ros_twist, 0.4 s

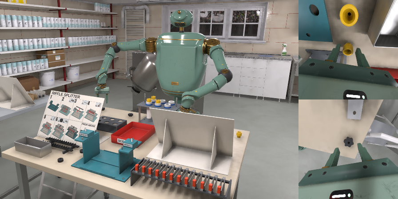R 257 -578 74, 0 0 -100, 46 -89 0, 56. L 425 137 34, -5 -22 -97, 98 -22 0, 48. Base. Camera 1939 570 663, -88 -38 -27, -40 92 1

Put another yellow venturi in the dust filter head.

right_twist: {linear: {x: 0.000, y: 0.000, z: 0.000}, angular: {x: 0.00, y: 0.00, z: 0.00}}
right_gripper: {position: 0.056}
left_twist: {linear: {x: -0.001, y: 0.000, z: -0.002}, angular: {x: 0.00, y: 0.00, z: 0.02}}
left_gripper: {position: 0.044}
cmd_vel: {linear: {x: 0.000, y: 0.000}, angular: {z: 0.000}}
